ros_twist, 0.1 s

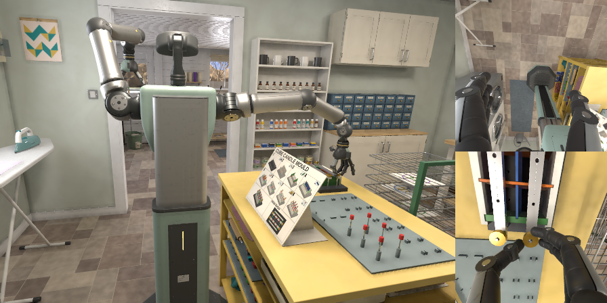R 76 -868 946, -1 -1 -100, 14 -99 1, 23, tips 0 -21 145, 23 8 144, 0 21 147, -23 78 145. L 506 224 1361, 0 0 -100, 0 -100 0, 126, tips 0 76 145, 23 -74 147, 0 -74 147, -23 -74 147. Base. Camera -1139 54 1432, 94 -23 -26, -23 -97 3

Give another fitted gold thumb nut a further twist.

right_twist: {linear: {x: 0.013, y: -0.007, z: 0.005}, angular: {x: -0.01, y: -0.08, z: 1.94}}
right_gripper: {position: 0.033}
right_thumb: {thumb_x: 0.000, thumb_y: -0.052, thumb_z: 0.000}
right_index: {index_x: 0.000, index_y: 0.094, index_z: 0.014}
right_middle: {middle_x: 0.000, middle_y: 0.031, middle_z: 0.000}
right_ring: {ring_x: 0.000, ring_y: 0.079, ring_z: -0.032}
left_twist: {linear: {x: 0.000, y: 0.000, z: 0.000}, angular: {x: 0.00, y: 0.00, z: 0.00}}
left_gripper: {position: 0.126}
left_thumb: {thumb_x: 0.000, thumb_y: 0.000, thumb_z: 0.000}
left_index: {index_x: 0.000, index_y: 0.000, index_z: 0.000}
left_middle: {middle_x: 0.000, middle_y: 0.000, middle_z: 0.000}
left_ring: {ring_x: 0.000, ring_y: 0.000, ring_z: 0.000}
cmd_vel: {linear: {x: -0.002, y: 0.000}, angular: {z: -0.01}}
